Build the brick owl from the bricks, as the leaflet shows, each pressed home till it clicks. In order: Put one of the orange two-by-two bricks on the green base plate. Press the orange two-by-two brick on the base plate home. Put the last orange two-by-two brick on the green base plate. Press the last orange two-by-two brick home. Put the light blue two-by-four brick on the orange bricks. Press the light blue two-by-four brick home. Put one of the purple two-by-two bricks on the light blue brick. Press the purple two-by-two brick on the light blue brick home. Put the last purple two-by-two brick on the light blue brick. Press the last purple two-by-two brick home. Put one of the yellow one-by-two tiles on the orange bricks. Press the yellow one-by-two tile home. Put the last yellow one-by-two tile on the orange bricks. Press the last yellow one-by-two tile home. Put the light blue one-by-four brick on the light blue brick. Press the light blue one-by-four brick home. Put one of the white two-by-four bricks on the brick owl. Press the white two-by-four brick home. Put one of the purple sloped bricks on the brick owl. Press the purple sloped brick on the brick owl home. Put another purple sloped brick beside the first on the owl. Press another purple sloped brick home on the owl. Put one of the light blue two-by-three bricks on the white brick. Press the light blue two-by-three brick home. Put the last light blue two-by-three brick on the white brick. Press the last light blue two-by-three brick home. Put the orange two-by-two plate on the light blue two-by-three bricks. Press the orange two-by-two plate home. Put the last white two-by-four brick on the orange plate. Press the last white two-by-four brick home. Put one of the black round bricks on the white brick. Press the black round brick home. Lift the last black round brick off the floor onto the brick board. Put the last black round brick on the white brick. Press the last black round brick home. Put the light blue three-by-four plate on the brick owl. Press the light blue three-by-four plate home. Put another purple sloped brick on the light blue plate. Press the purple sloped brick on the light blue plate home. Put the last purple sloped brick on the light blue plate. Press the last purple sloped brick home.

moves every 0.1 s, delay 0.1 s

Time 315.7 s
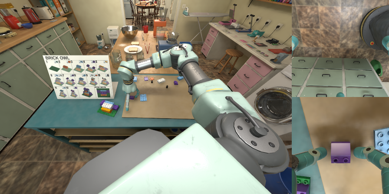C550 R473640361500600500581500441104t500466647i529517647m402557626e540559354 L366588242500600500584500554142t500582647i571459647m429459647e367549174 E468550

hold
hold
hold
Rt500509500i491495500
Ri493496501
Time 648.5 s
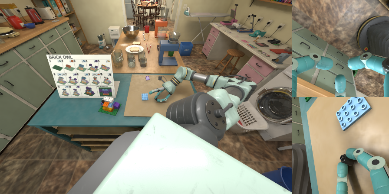C551 R523633353430562464555579528079t500389626i520508650m494508646e603578319 L369584192501600500542500591027t500522633i518489633m482490633e394540128 E446550

R504502501493500513500
R503501500494500511500e493517498
R502501500496500508500
R501500499
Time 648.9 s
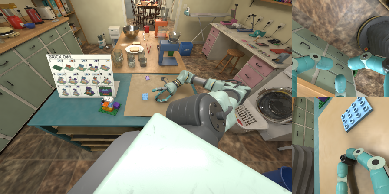C551 R523633353422548460543588522079t500389626i520508650m494508646e601583318 L369584192500600500542500591027t500522633i518489633m482490633e394539128 E446550

hold
hold
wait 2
R501500500
R502501500
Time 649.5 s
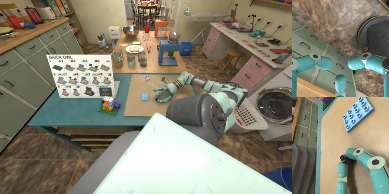C551 R523634353421545459540589521079t500389626i520508650m494508646e601584318 L369584192500600500542500591027t500522633i518489633m482490633e394539128 E446550

hold
R503500500
R503500501
hold
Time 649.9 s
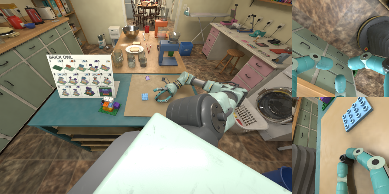C551 R524634354421545459540589521079t500389626i520507650m494508646e601584318 L369584192500600500542500591027t500522633i518489633m482490633e394539128 E446550

hold
hold
hold
Ri506503501m492497502
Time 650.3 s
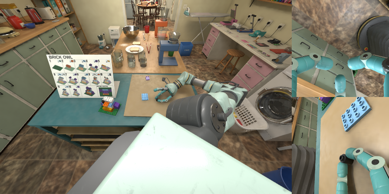C551 R524634354421545459540589521079t500389626i520507650m494508646e601584318 L369584192501600500542500591027t500522633i518489633m482490633e394539128 E446550

Ri509505500m488495502
Rm485494502
Ri503504499m496499501
Ri499502498m505503500
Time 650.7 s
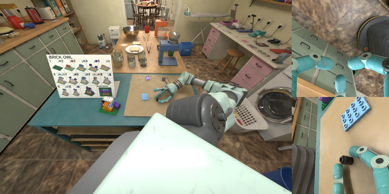C551 R524634354421546459541589521090t500389626i528511650m482502648e601584318 L369584192500600500542500591027t500522633i518489633m482490633e394539128 E446550

Ri498502498m508504499
Ri498501498
Ri499501498
hold
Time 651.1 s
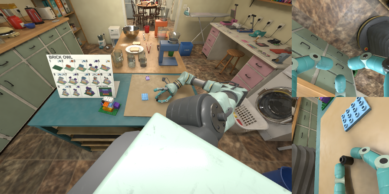C551 R524634354421545459541589521085t500389626i525514647m489506647e601584318 L369584192500600500542500591027t500522633i518489633m482490633e394539128 E446550

hold
Rm494504500
hold
Rm494504499
Rm493504500
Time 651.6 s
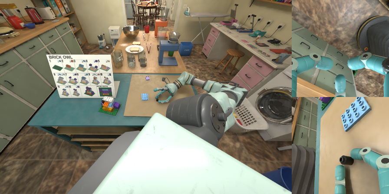C551 R524634354421545459541589521090t500389626i525514647m484509647e601584318 L369584192500600500542500591027t500522633i518489633m482490633e394539128 E446550

Rm495503500
hold
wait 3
R502494499
R503489500
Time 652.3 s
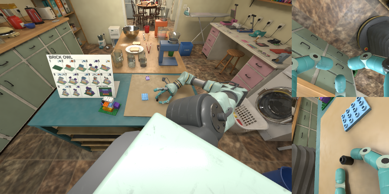C551 R524634354421545459541589521093t500389626i525514647m479512647e601584318 L369584192500600500542500591027t500522633i518489633m482490633e394539128 E446550

R503482500502500497500
R503478500504500492500
R502477500507500488500
R500479500509499485500
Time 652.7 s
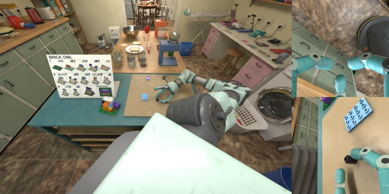C551 R525629354423550461544587523093t500389626i525514647m479512647e603580318 L369584192500600500542500591027t500522633i518489633m482490633e394539128 E446550

R498484499510498483500e505479505
R496489499511497482500
R495493499511496482500
R494495498511496482500
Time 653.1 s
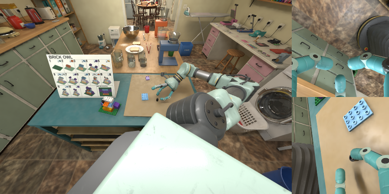C551 R525625354435567465559574532093t500389626i525514647m479512647e605573320 L369584192501600500542500591027t500522633i518489633m482490633e394540128 E446550

R494496498511496482500
R494496498511496482500
R495496498511496482500
R495496498511496482500e490485518
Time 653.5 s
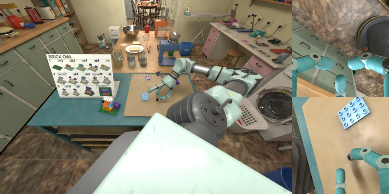C551 R523624354451582471570557543093t500389626i525514647m479512647e603566324 L369584192500600500542500591027t500522633i518489633m482490633e394539128 E446550

R495497497511495483500
R495498497511495483500
R496499497512494484500
R497500497512494484500
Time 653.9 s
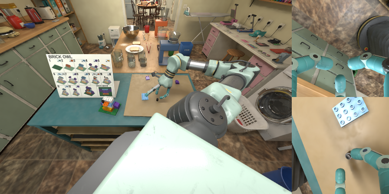C551 R522624354469593480577537552093t500389626i525514647m479512647e600561330 L369584192501600500542500591027t500522633i518489633m482490633e394539128 E446550

R497500497513493484500
R497501497513493484500
R496501497513494484500
R497501498512494485500
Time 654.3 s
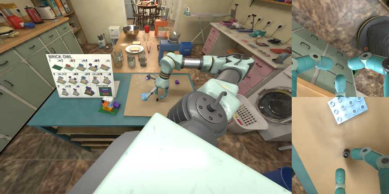C551 R522625353487599491577516561093t500389626i525514647m479512647e594557336 L369583192500600500542500591027t500522633i518489633m482490633e394539128 E446550

R498500498509496489500
hold
hold
hold
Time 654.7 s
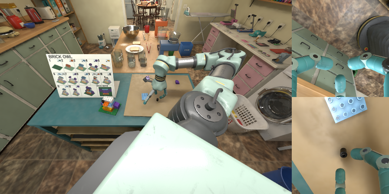C551 R521625353499600500576501565093t500389626i525514647m479512647e590555341 L369584192501600500542500591027t500522633i518489633m482490633e394539128 E446550

hold
hold
Rt500511509i522513501m479512502
Rt500536520i535521501m462522502
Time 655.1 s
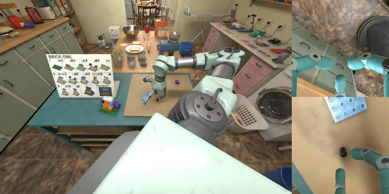C551 R521625353499600500576500565094t500389627i526514647m478513647e590555341 L369583192500600500542500591027t500522633i518489633m482490633e394539128 E446550

Rt500525516i542525499m460523500
Rt500512508m472516498
Rt500503502i514508497m484509497
Rt500503502m491505498
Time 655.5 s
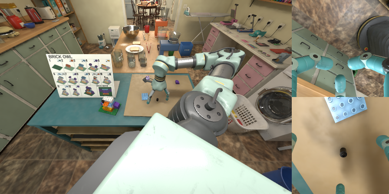C551 R521625353499600500576500565142t500415645i569540647m435537648e590555341 L369583192501600500542500591027t500522633i518489633m482490633e394539128 E446550

Rt500502501
hold
hold
R504502501500498500500t500505500i496498500m504498500
R508505503500496499500t500512500i489494500m511494500
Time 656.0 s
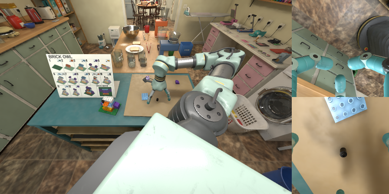C551 R521625353499600500576501565142t500418647i571541646m429541647e590555341 L369584192501600500542500591027t500522633i518489633m482490633e394539128 E446550

R509508503t500511500i490494500
R506509502t500509500i490494500m509495500
R503509500500499500500t500506500i490494500m509495500
R501508499t500505500i490494500m509495500
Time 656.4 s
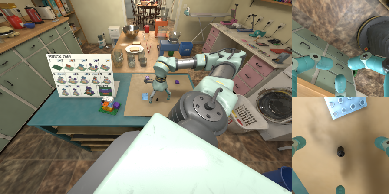C551 R523628354500600500573500568119t500432647i558533647m442534647e591555340 L369583192500600500542500591027t500522633i518489633m482490633e394539128 E446550

R501505499t500505500i490494500m509495500
Rt500507500i490494500m509495500
Rt500508500i490494500m509494500
Rt500508499i490494497m509494499
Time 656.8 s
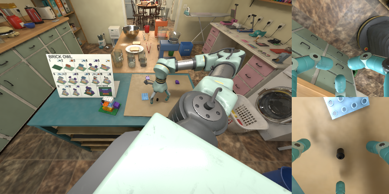C551 R523630354500600500573500568095t500440647i545526647m453527647e591555340 L369584192501600500542500591027t500522633i518489633m482490633e394539128 E446550

Rt500508499i490494493m510494496
Rt500508500i495497496m511494492
Rt500509500i496498495m506497496
Rt500512495i497498496m504498495
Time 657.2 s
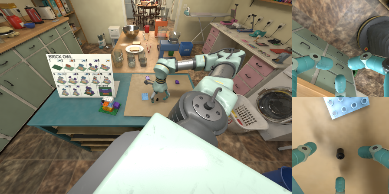C551 R523630354500600500573500568069t500450647i534520641m466519641e591555340 L369583192500600500542500591027t500522633i518489633m482490633e394539128 E446550

R501501499t500512491i490494492m509495492
R500503499t500512488i490494493m510495492
R500507500t500511491i491495496m509495495
R500510500t500508495i494497498m506496498
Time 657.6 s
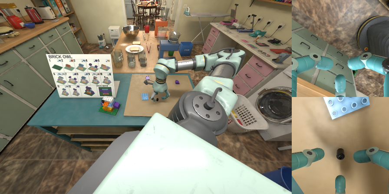C551 R523631354500600500573500568044t500467636i524514633m475514633e590555340 L369583192500600500542500591027t500522633i518489633m482490633e394539128 E446550

R501511500i495497500m505497500
R501511499t500504499i496498500m504497500
R501508499t500506500
R501505499t500502500m501500500
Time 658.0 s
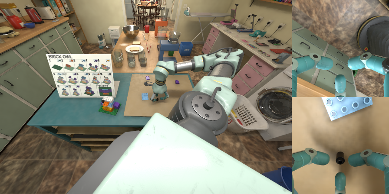C551 R523634354500600500573500568030t500474633i519511633m481511633e589555341 L369583192501600500542500591027t500522633i518489633m482490633e394539128 E446550

Rt500505498i494496496m506497496
Rt500503500i499500500m501500500
Rt500504498i495497497m505497497
Rt500507496i491495494m509495494
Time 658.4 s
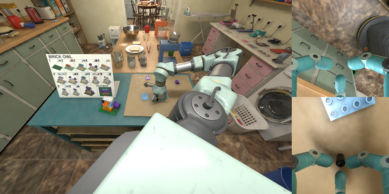C551 R523635354500600500573500568021t500479632i515509631m485509631e589555341 L369583192500600500542500591027t500522633i518489633m482490633e394539128 E446550

Rt500500501i502501502m498501502
Rm495503504
Ri507504504
hold
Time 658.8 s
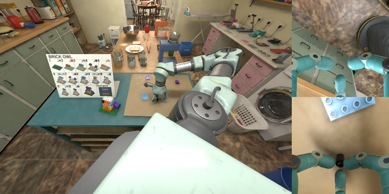C551 R523635354500600500573500568020t500481632i515509632m485509632e589555341 L369583192500600500542500591027t500522633i518489633m482490633e394539128 E446550

hold
hold
R500498500
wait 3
Rt500506500i496497500m504497500
hold
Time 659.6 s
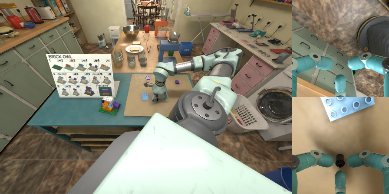C551 R523635354500600500573500568023t500480633i517510633m483510633e589555342 L369583192501600500542500591027t500522633i518489633m482490633e394539128 E446550

Rt500505500i496497500m505497500
Rt500504500i495498500m505498500
Rt500504500i495498500m505498500
Rt500504500i495498500m505497500
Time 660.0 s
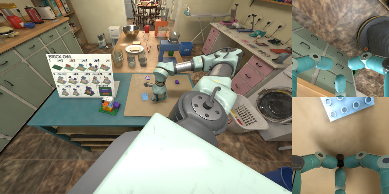C551 R523635354500600500573500568010t500487633i512507633m489506633e589555342 L369583192501600500542500591027t500522633i518489633m482490633e394539128 E446550

Rt500501499i498499498m502499498
Rt500502497i495497495m505497495
Ri495497496
Ri496498497
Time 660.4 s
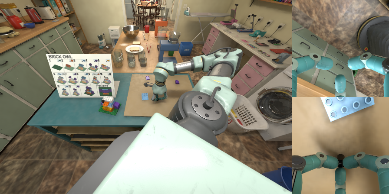C551 R523635354500600500573500568010t500487633i512506633m489506633e589555342 L369584192500600500542500591027t500522633i518489633m482490633e394539128 E446550

Rm505498497
hold
hold
R500496499t500502499m504498498
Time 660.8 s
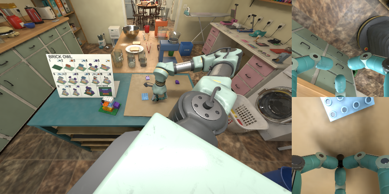C551 R523635354500600500573500568010t500487632i512506633m489506633e589555341 L369583192501600500542500591027t500522633i518489633m482490633e394539128 E446550

R500494499
R500491499
R501489499m504498497
R501488499
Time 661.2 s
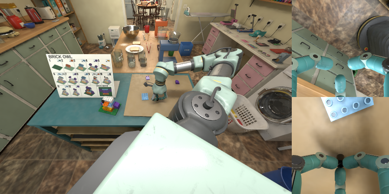C551 R523634354500600500573500568010t500487633i512506633m489506633e590555341 L369583192501600500542500591027t500522633i518489633m482490633e394539128 E446550

R501487499
hold
R501494499
hold
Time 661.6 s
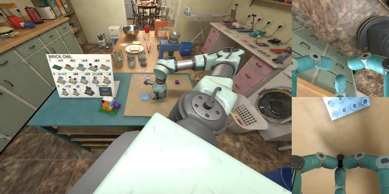C551 R523630354500600500573500568010t500487633i512506633m489506633e590555341 L369583192500600500542500591027t500522633i518489633m482490633e394539128 E446550

hold
hold
R496493499500498500500
R491487498500496500500
R484479496500493500500
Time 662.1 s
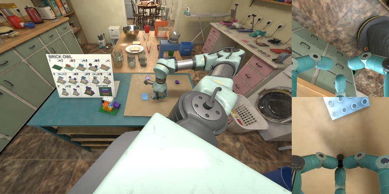C551 R523629354500600500573500569010t500487633i512506633m489506633e590554341 L369583192500600500542500591027t500522633i518489633m482490633e394539128 E446550

R479474495500491500500
R473467494500489500500
R468463493500488500500
R462463492500486499500
